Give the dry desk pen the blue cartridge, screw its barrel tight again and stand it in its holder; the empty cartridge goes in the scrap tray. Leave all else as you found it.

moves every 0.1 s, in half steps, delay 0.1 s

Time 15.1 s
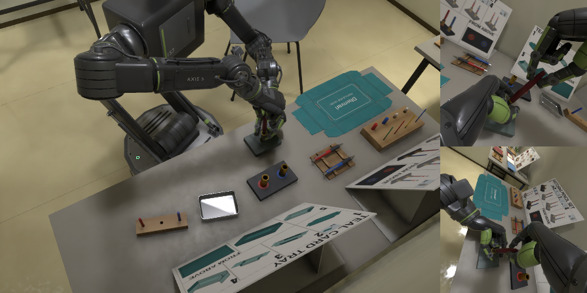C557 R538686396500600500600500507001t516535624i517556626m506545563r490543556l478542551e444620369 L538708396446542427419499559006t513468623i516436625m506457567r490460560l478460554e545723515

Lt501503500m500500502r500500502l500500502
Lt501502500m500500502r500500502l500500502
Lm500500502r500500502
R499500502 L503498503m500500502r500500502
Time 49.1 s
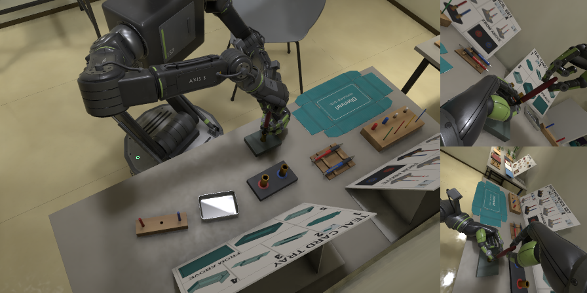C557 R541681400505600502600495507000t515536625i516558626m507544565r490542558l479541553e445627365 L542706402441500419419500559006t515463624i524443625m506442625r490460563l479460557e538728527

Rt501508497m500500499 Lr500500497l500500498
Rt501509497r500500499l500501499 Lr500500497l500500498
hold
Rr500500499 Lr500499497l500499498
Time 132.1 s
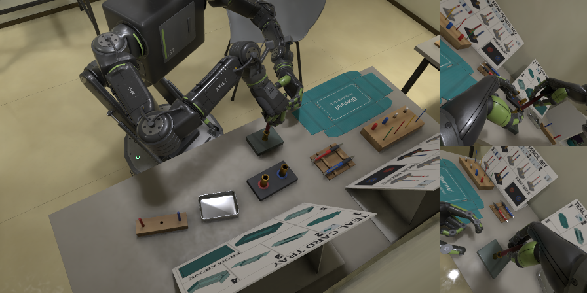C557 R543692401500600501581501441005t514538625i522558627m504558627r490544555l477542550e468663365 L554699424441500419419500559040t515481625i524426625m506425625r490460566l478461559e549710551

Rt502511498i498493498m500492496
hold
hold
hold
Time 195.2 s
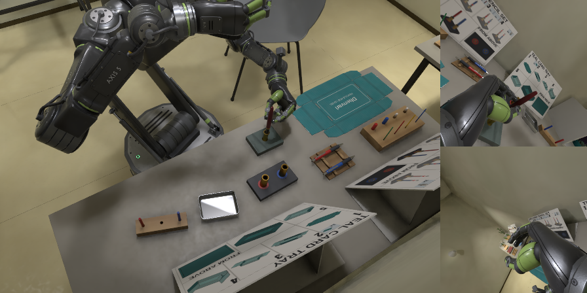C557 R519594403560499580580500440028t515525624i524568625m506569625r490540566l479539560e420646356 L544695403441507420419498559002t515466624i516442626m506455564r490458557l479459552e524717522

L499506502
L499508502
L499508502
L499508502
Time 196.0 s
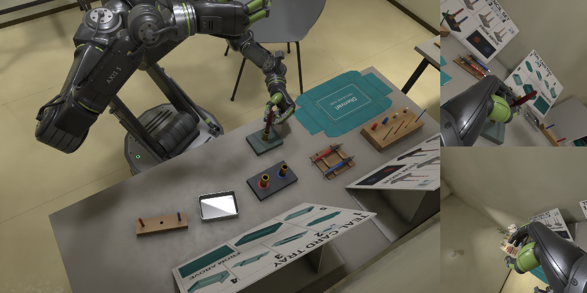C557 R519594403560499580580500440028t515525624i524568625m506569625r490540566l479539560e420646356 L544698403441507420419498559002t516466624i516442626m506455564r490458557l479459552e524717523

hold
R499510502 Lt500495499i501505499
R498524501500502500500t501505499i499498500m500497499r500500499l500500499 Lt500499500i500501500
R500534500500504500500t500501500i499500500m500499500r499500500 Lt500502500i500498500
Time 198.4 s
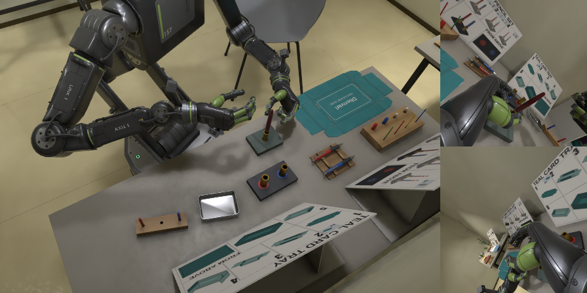C557 R522667397577499564564500423025t515526624i524567625m506567626r490540566l478539560e397682372 L549701409441503420419500559025t515481624i515426626m506457574r490460566l479461559e525716529

R525562501499508502500 L502510508498500501500
R528558505501506502500 L502510506
R528554505500506500500 L503510505498500501500
R528548503500506500500 L503510505498500501500
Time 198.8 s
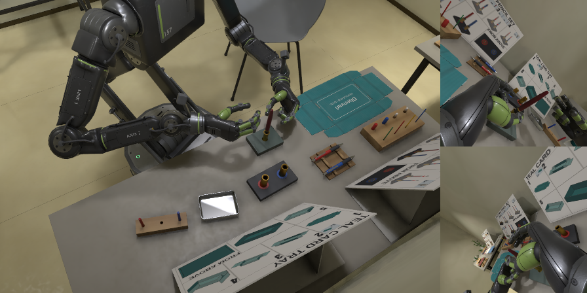C557 R528681397580500560560500420025t515526624i524567625m506567626r490540566l478539560e400694380 L550703411440502420420500560025t515481624i515426626m506457574r490460566l479461559e524717530

R525542500500506500500 L503508503
R523536500 L502506501498500501500
R519534503500504500500 L502506501
R518528504500504500500 L501504502
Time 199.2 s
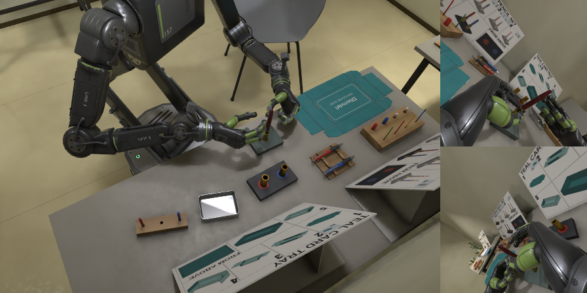C557 R533691397582500557557500418025t515526624i524567625m506567626r490540566l478539560e405703386 L551705411440501420420500560025t515481624i515426626m506457574r490460566l479461559e523717529

R515522502 L501504504
R509512502500502500500
hold
R499498502 L498498501
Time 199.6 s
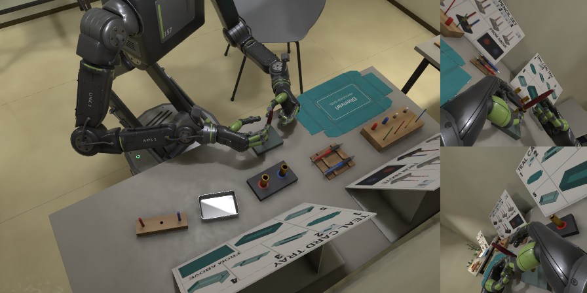C557 R536695397583499556556500417025t515526624i524567625m506567626r490540566l478539560e408707390 L551706411440501420420500560025t515481624i515426626m506457574r490460566l479461559e522718529

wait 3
L500498500
R499498502
hold
hold
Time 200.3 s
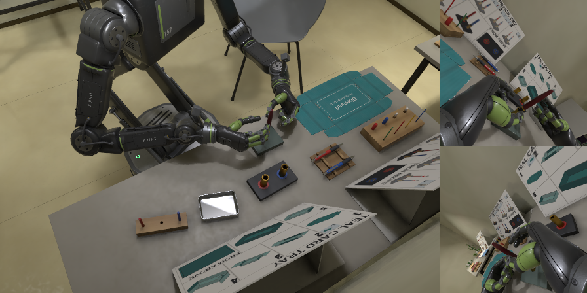C557 R536695397583499555555500417025t515526624i524567625m506567626r490540566l478539560e408707391 L551706411440501420420500560025t515481624i515426626m506457574r490460566l479461559e522718529

hold
Lt500501500i500498500
Lt499507501i501491501m499499509
Lt499518501i504480501m498486534
Lt500525500i506477500m499463547
Lt500524497i506479497m500443538
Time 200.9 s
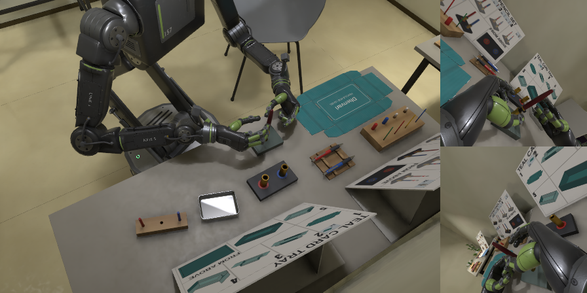C557 R536695397583500555555500417025t515526624i524567625m506567626r490540566l478539560e408707391 L551706411440501420420500560037t515488625i516416627m506456587r490460566l479461559e522718529

Li505488497m502458518
Lt500506498m501474502
Lm501488499
hold
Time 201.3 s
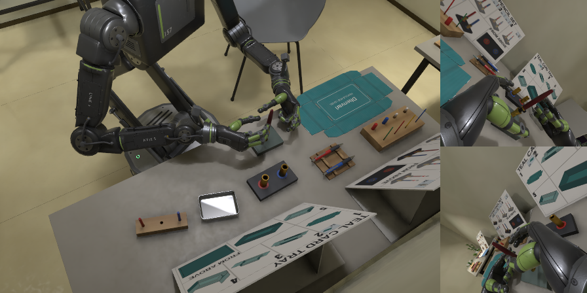C557 R536695397583500555555500417025t515526624i524567625m506567626r490540566l478539560e408707391 L551706411440501420420500560096t515511623i523395624m506402626r490460566l479461559e522718529

Rt500502500i500498500m500498500
R501498502t500504499m500497499r500500499
R505498503t500501500i500499500m500498500r500500499
R508498506r500501500
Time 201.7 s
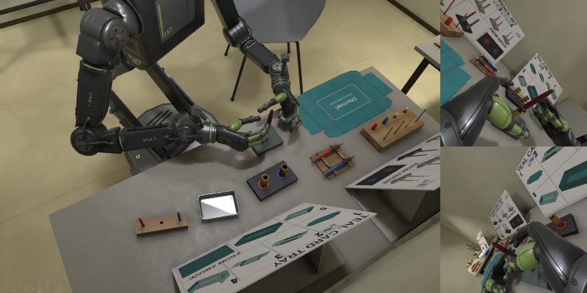C557 R536695397583500555555500417022t515528624i524566625m506566625r490540566l478539560e408707391 L551706411440501420420500560096t515512623i524395624m506394625r490460566l479461559e522718529

R510498508r500500501e511500493
R512498507
R512498507 L500498500
R513498509
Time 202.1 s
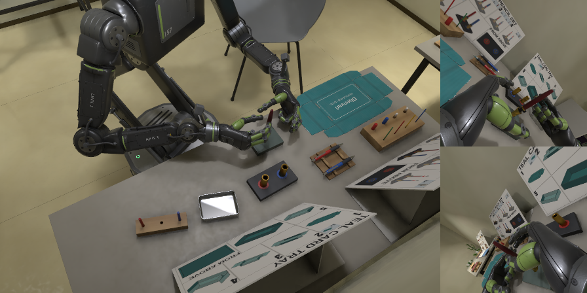C557 R538695398583499555555500417022t515528624i524565625m506565626r490540566l478539560e410708390 L551706411440501420420500560096t515512623i524395624m506394625r490460566l479461559e522718529

R513498509
R510498508
R508498506
hold
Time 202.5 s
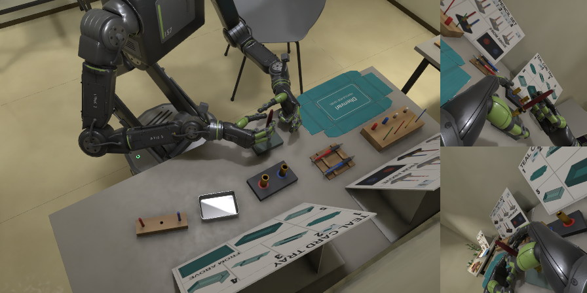C557 R541695400583499556556500417022t515528624i524565625m506565626r490540567l478539560e413709391 L551706411440501420420500560096t515512623i524395624m506394625r490460566l479461559e522718529

hold
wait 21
Rt500501500i500499500m500498500
Rt500505500i500495500m500494500
hold
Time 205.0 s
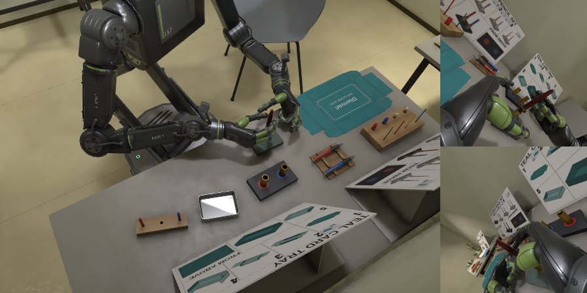C557 R541695400583500555555500417021t515528624i524565625m506564626r490540567l479539560e414709391 L551706411440501420420500560096t515512623i524395624m506394625r490460566l479461559e522718529

Rt500504500i500495500m500494500
Rt500504500i500495500m500494500
Rt500502500i500495500m500499499
Rt500499500i500495500
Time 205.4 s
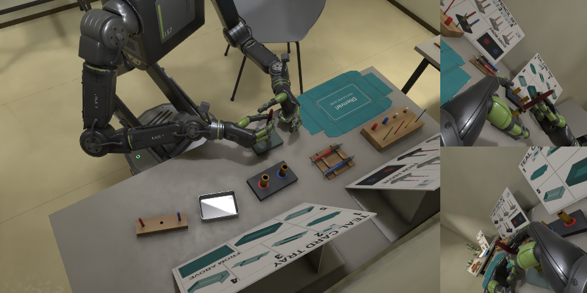C557 R541695400583500555555500417011t515532625i524558626m506558627r490540567l479539560e414709391 L551706411440501420420500560096t515512623i524395624m506394625r490460566l479461559e522718529

Rt500502500i499499500m500497499
Rt501508498i499498499m500495499r500500499l500500499
Rt501513496i499497498m500493498r500500497l501500497
Ri499496498
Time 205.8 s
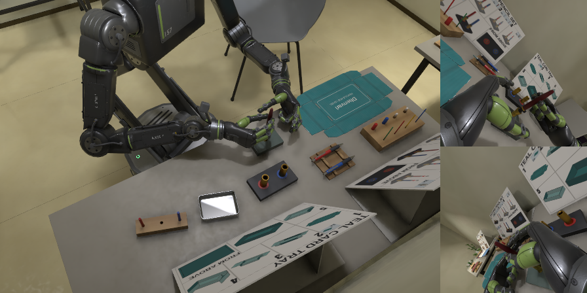C557 R541695400583500555555500417010t515532625i524557626m506557626r490540566l478539559e414709391 L551706411440501420420500560096t515512623i524395624m506394625r490460566l479461559e522718529

Rt501511497i499495498m500493497r500500497l501501497
Rr500500497l501501497
Rr500500497
Rr500500497l500500498
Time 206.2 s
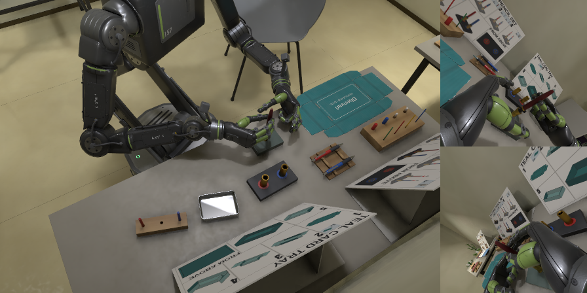C557 R541695400583500555555500417009t515533624i524557625m507557626r490540562l479540555e414709391 L551706411440501420420500560096t515512623i524395624m506394625r490460566l479461559e522718529

hold
Ri499496499r500500497l500500498
R501496502 Lt500483501i500517501m500513500
R498492501
R498488501m499492497r499501498l500501499 L498498499t500485501i500514501m500512500
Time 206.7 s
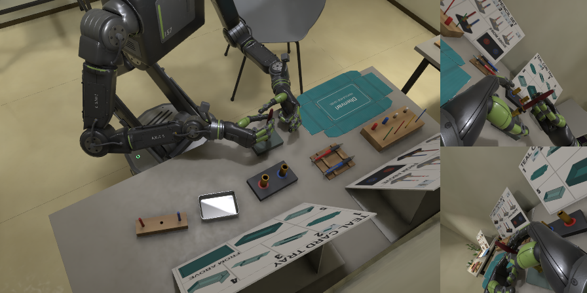C557 R541694400583500555555500417009t515533624i523557625m507557626r491540558l479540553e414709391 L551706411440501420420500560085t515503624i524404625m506401625r490460566l479461559e522718529

R498486501 L495498497t500487500i500513500m500512500
R499486502 L494498493498500501500t500485500i500513500m500512500
R501484502r500502499l500501499 L494498491t500485500i500512500m500512500
R501484502 L491500490t500489500i500512500m500512500
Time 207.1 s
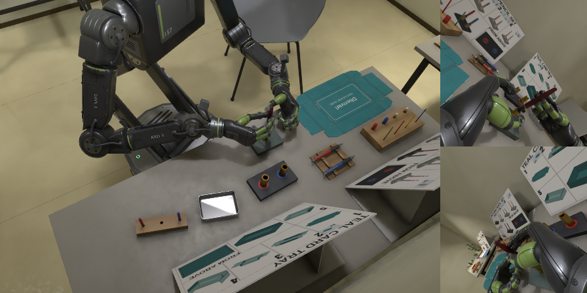C557 R541692400583500555555500417009t515533625i523557625m507557626r490541557l478541552e414708390 L550706410440500420420501560051t515485624i524422625m506417625r490460566l479461559e522718528

R501484502 L489500489t500491500i500511500m500512500
R501488502 L488498487t500493500i500505500m500512500
L488498487501500502500t500498500i500504500m500505500
L488500487t500498500m500505500
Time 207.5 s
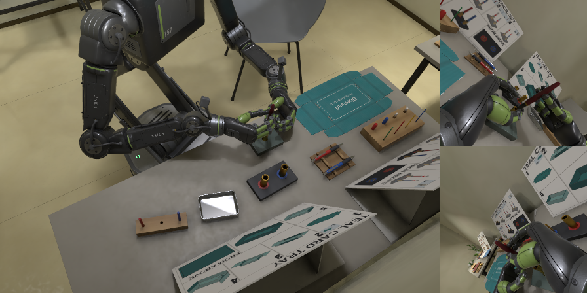C557 R541689400583500555555500417009t515533625i523557625m507557626r490542556l478542551e415708388 L548706407440500420420500560027t515474624i524432625m506431625r490460566l479461559e521718526

L489500489t500497499i500503499m500501499
L489498489t500498500i500501500m500502500
L491498490t500497500i500502500m500501500
L491498490t500501500i500498500m500499500
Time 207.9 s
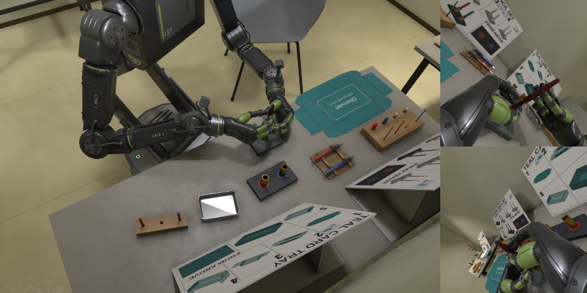C557 R541689400583500555555500417009t515533625i523557625m506557626r490542556l478542551e415708388 L545707404440499420420500560023t515472624i524435625m506434625r490460566l479461559e521719524

L492498492t500501500i500499500m500501500
L493498496t500501500
L498498499500498500500m500501500
hold
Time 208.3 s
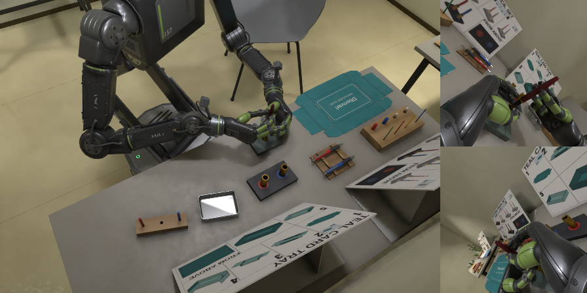C557 R541689400583500555555500417009t515533625i523557625m506557626r490542556l478542551e415708388 L544706402440499420420500560023t515472624i524434625m506434625r490460566l479461559e520719523

hold
Lt500495500i500504500m500504500
Rt500511497i500497499m499492496r500501500
Li500505500m500504500
Lt500496500i500505500m500504500
